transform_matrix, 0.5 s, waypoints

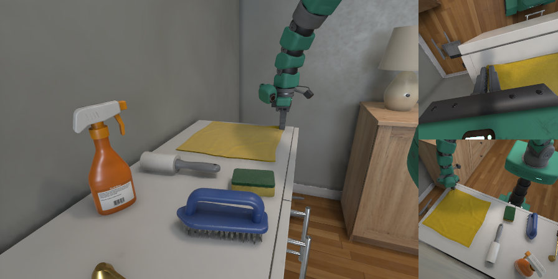R 415 -453 15, 1 -1 -100, 2 100 -1, 6. Camera 354 418 302, 37 -85 -37, -92 -38 -5
matrix: -1.000 0.018 0.010 0.415 0.017 1.000 -0.009 -0.453 -0.010 -0.009 -1.000 0.015; gripper: 0.006

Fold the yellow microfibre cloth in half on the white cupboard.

matrix: -1.000 0.018 0.010 0.413 0.017 1.000 -0.009 -0.435 -0.010 -0.009 -1.000 0.048; gripper: 0.000
